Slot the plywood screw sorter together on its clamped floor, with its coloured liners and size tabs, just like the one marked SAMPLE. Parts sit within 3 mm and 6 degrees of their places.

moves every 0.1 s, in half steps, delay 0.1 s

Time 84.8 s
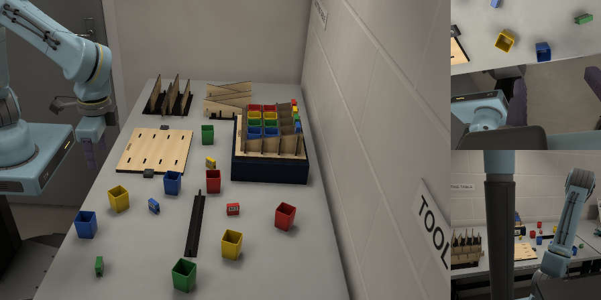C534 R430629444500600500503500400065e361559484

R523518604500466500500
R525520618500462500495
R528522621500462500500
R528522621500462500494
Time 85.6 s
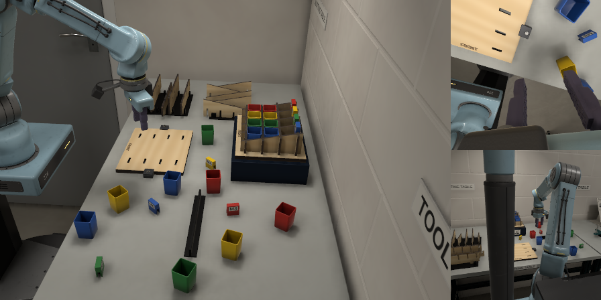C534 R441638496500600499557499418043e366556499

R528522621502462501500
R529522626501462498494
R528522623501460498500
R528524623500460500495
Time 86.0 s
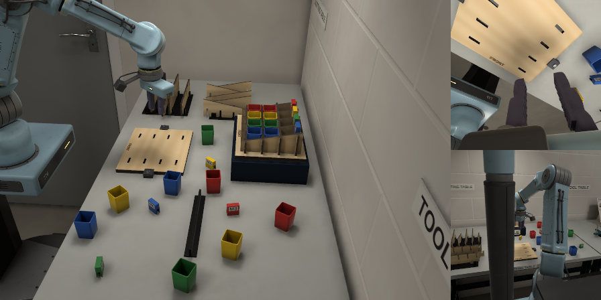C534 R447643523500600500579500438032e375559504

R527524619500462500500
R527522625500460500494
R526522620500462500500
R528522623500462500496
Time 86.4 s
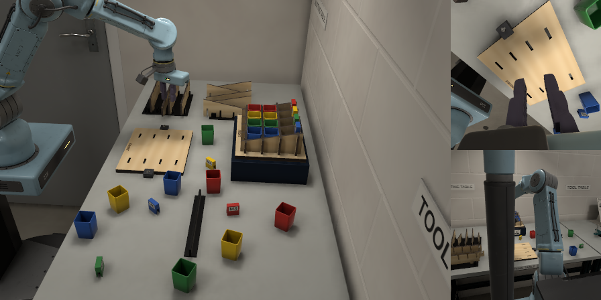C534 R453648549500600499593500464021e388565513

R526522616500462500500e558544547
R524520606503466499500
R518516584503474499500
R513512560500480500500
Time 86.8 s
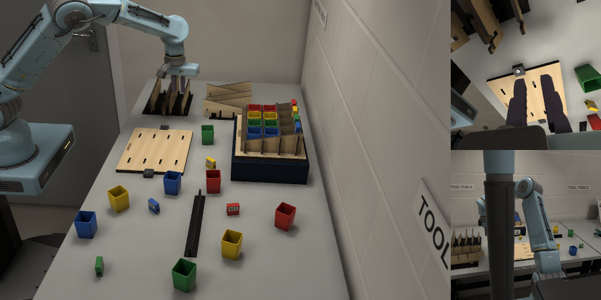C534 R458652572500600500599500488017e398574523

R507506534500488500500
R504502511501496498497
hold
hold
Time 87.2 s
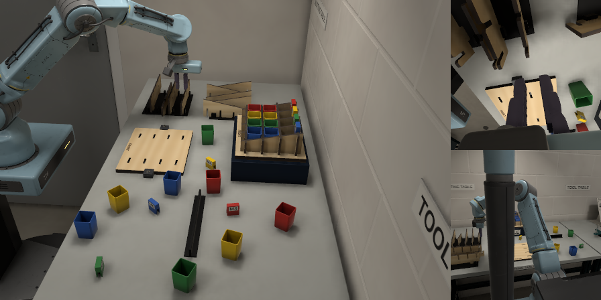C534 R459653576500600500600500494014e400576526

hold
R500500500
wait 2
R497502507
R494506519
R488508534
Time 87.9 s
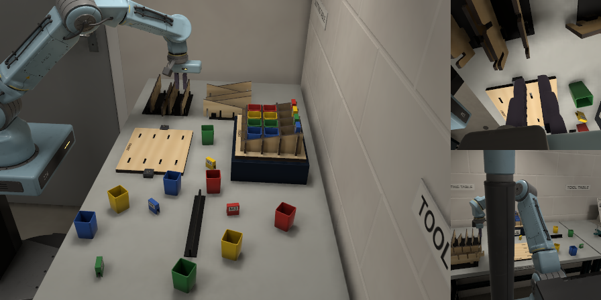C534 R458654578500600500600500493014e400576527

R485508544
R481510553
R480512561
R479512565
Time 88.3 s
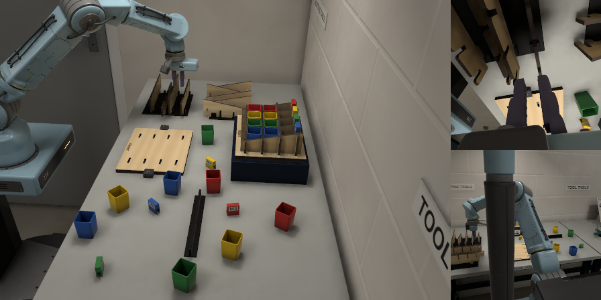C534 R454656590500600500600500494014e401577534

R478512562
R480514557
R483514549
R487514536
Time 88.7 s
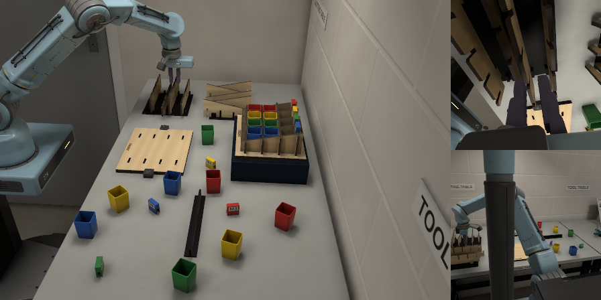C534 R450659602500600500600500494014e402580542

R492516523
R497524512
R498532504e515518500
R501534498499498502500
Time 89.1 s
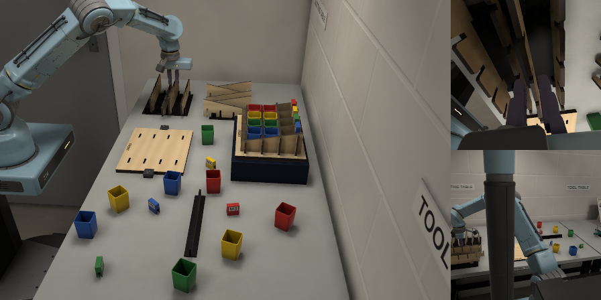C534 R448664605500600500600500494014e403583544

R505530498
R504520502500500500500
R504510500
hold
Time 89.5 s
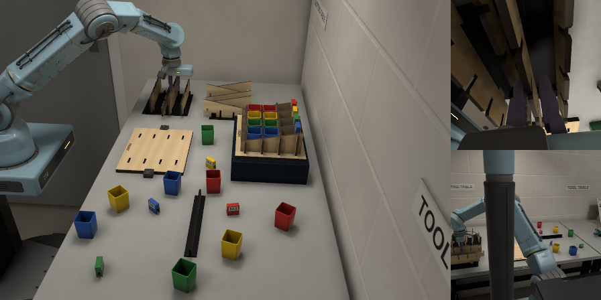C534 R449669605500600500600500494014e405586545

hold
hold
R500500500500500500486
hold
hold
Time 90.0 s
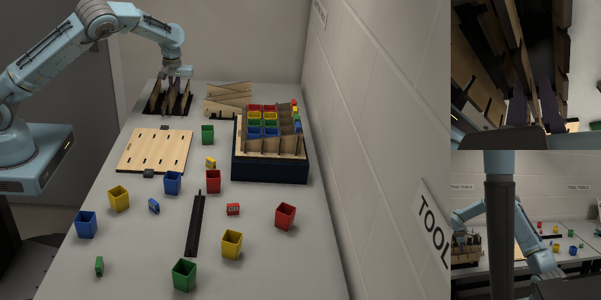C534 R450669605500600500600500494007e406586545

hold
hold
hold
R500496500
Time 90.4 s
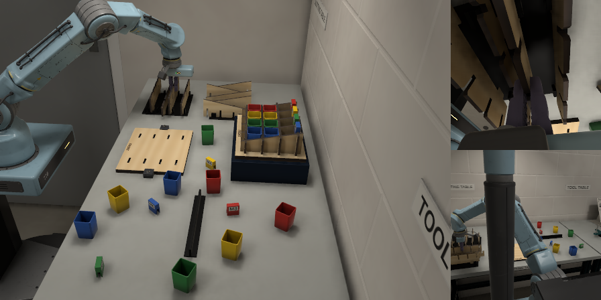C534 R450669605500600500600500494005e406586545

R500480500
R500460500
R502440490
R505432474501500503500
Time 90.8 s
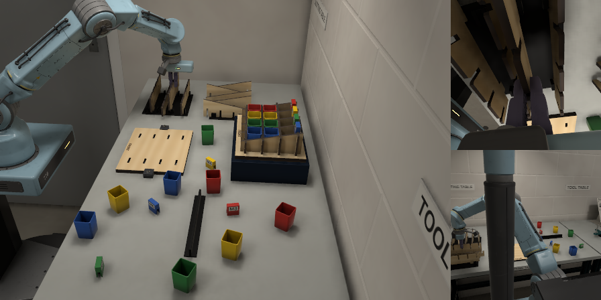C534 R450661604500600500600500494005e403582544

R508444451500500504500
R514464428499500506500
R517482401501500509500
R521492381501500509500
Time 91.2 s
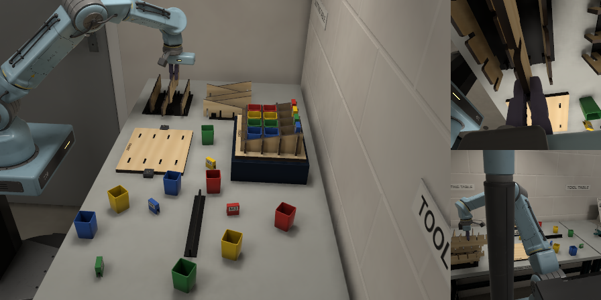C534 R452652589496600500600504494005e400577533

R522498374501500509500
R522500374500500511500e500498424
R522498372500500511500
R523498371500500511500
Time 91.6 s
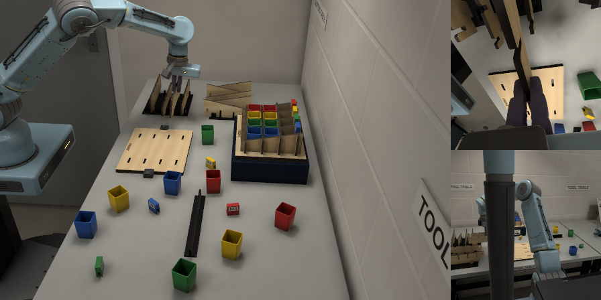C534 R458652561488599500599512494005e400575517

R522498374501500509500
R523502377501500509500
R521508381501500509500
R518518397501500509500
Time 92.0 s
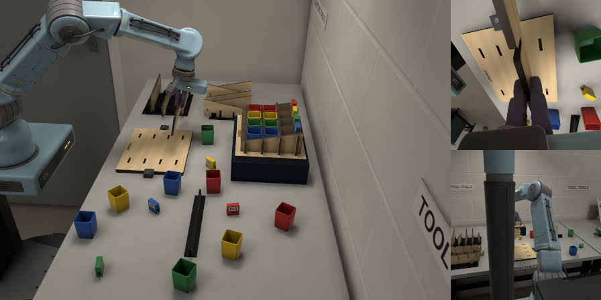C534 R462652534481598501598519494005e400578505

R514538423499500506500
R510554448500500504500
R504554471
R501542487
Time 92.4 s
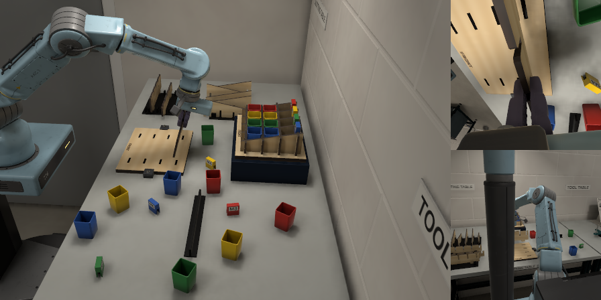C534 R465662521477597501597523494005e403583499

R501522498
hold
R499500502
hold
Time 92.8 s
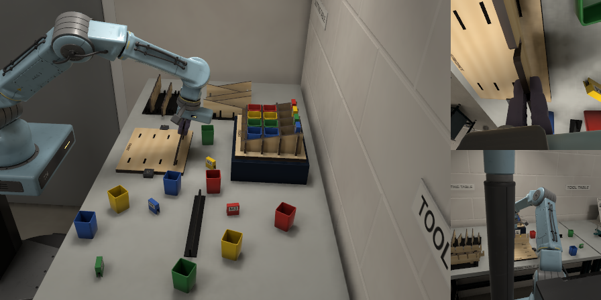C534 R465665521478597501597522494005e404584498

hold
R501504503e502506494
R500508504
R501512503
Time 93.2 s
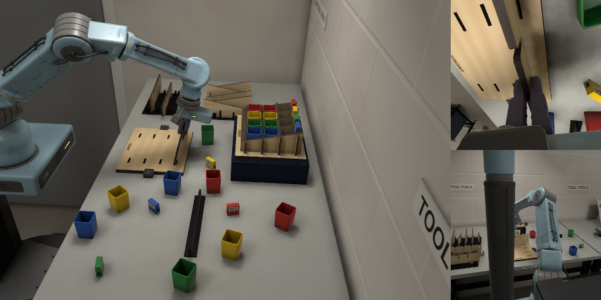C534 R465666521478597501597522494005e405585498

R500510500
R503508499
R507506499
R509506499
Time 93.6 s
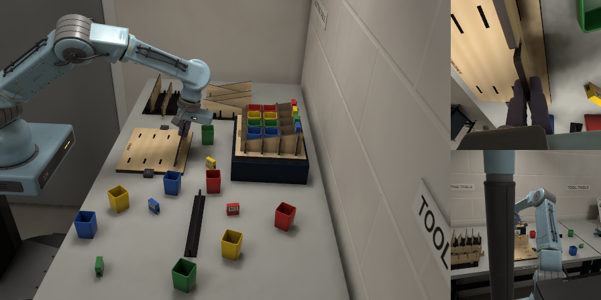C534 R465667522477597501597523494005e406586498

R507506499
R504506500499500493500
R500508500497500486500
R493508501499500478500
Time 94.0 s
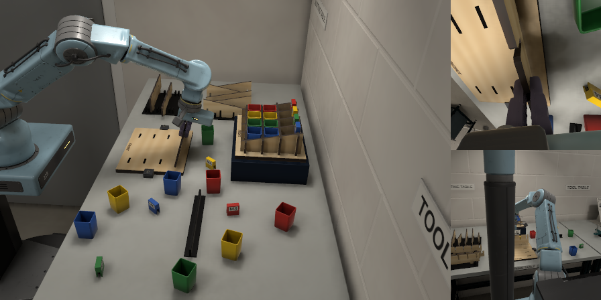C534 R465668522480598501598520494005e405586498

R489510500498500475500
R488512502500500476500
R489510500500500480500
R493512501499500487500
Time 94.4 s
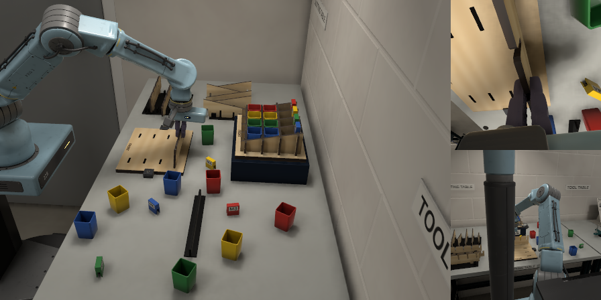C534 R463669522497600500600503494005e398579495

R495506502
hold
R498504499500500500500
hold
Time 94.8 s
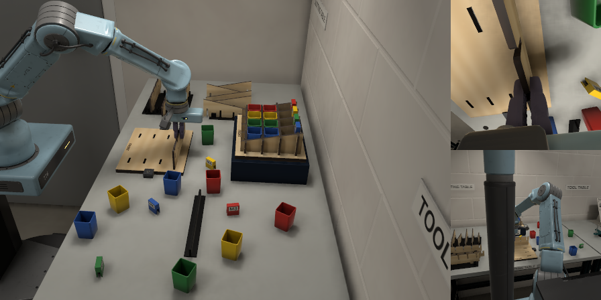C534 R462670522500600500600500494005e397578495

hold
R500500500500500500500
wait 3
R500500500500500500510
R500500500500500500509
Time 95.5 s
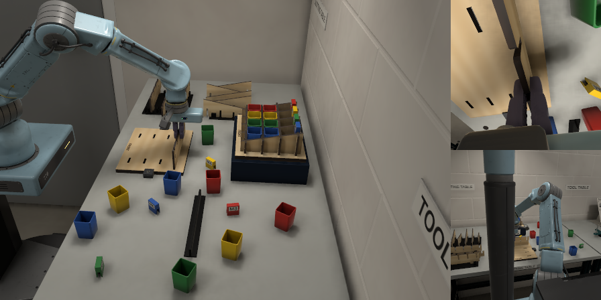C534 R462670522501600500600499494006e397577495

hold
hold
hold
R498486499
R496468500499500502500
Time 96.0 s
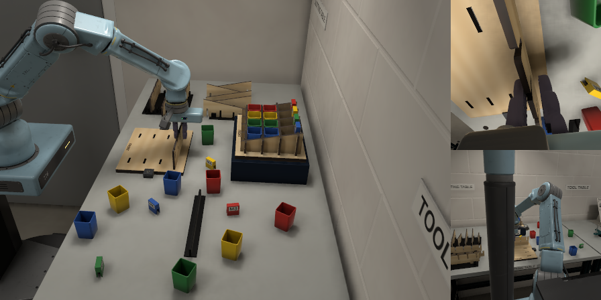C534 R462670522501600500600499494015e396577496

R495444507
R495430515
R493438532
R489456552500498500500
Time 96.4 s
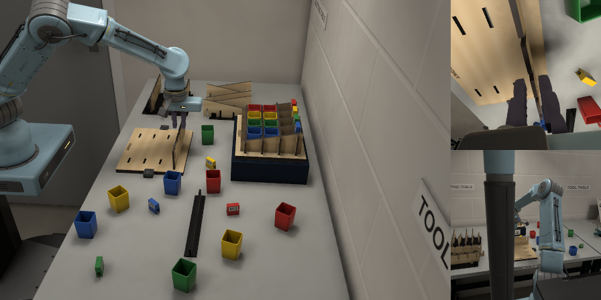C534 R461657524500600499600500494015e391571499

R483482580
R476500605
R475512618
R476514622
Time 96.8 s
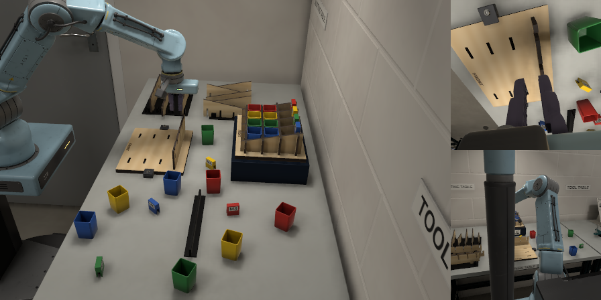C534 R457654543500600499600500495015e392569509

R471516627500498500500e521510557
R472516625
R472516625502498501500
R474514626
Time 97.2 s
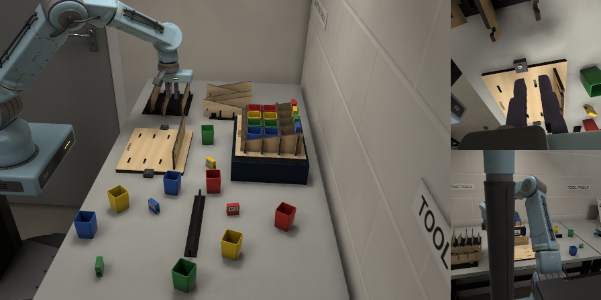C534 R451657570500600499600500496015e397572523

R476514616
R476514607500498500500
R480512583
R490506554
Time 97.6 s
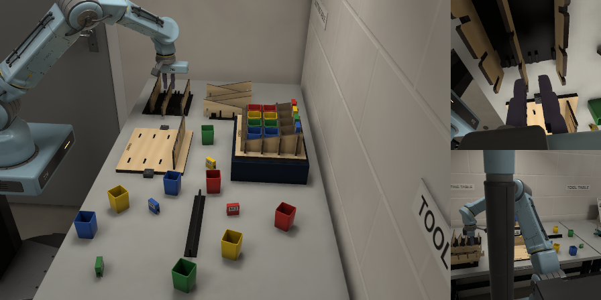C534 R445660595500600500600500497015e399576538

R494502528
hold
R500500500
hold
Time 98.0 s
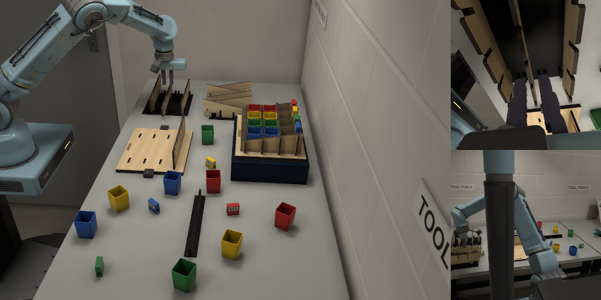C534 R444661600500600500600500497015e400577540

hold
R494502504
R485502509
R472504519
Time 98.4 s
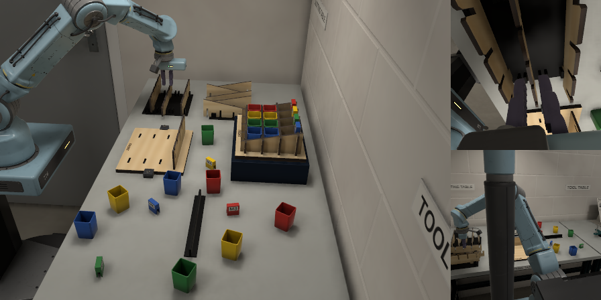C534 R442661601500600500600500497015e399577541

R463504525
R459506528
R460506526e493496512
R466508522e495498511
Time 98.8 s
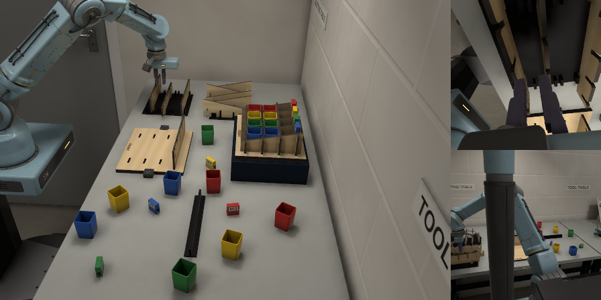C534 R434662607500600500600500497015e397576544

R475508518e496500509
R487516510e503506508
R496530505
R502534501
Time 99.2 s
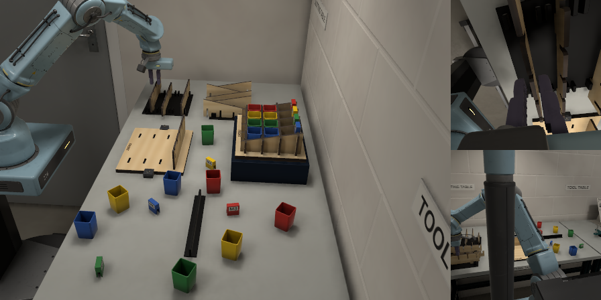C534 R431666609500600500600500497015e398577546

R504532500
R504522500
R504512500
R503504499
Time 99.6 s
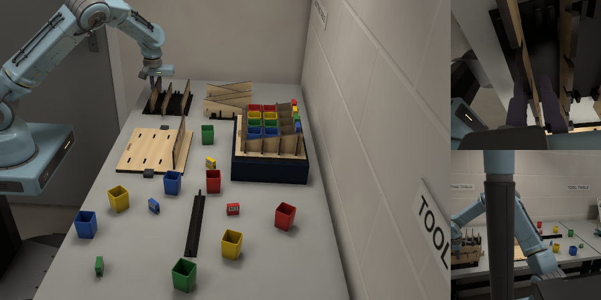C534 R431671609500600500600500497015e400579547

hold
hold
R500500500500500500485
hold
hold
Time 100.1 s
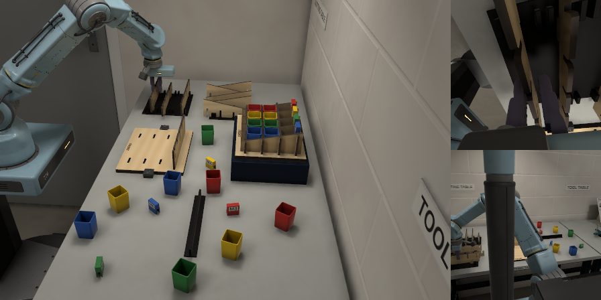C534 R431671609500600500600500497008e400579547

hold
R500498500
R500484500
R501464498
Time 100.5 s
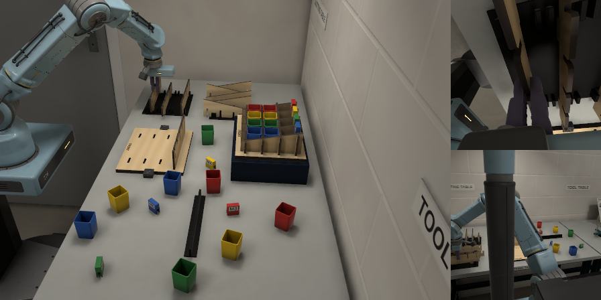C534 R431671609500600500600500497005e399579546

R502444490
R505434478
R510444456500500504500
R516464433499502506500
